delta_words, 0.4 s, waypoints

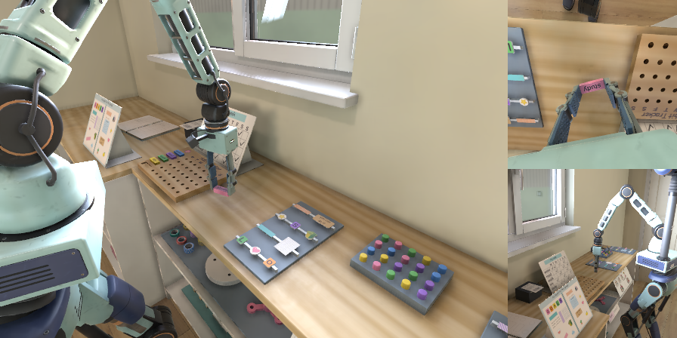R -105 454 743, 0 100 1, -85 0 52, 53. Base. Camera 1281, -1 48 88, 100 2 0

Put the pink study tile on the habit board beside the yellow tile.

R up 8 tipaway 0 close 9 B500500500
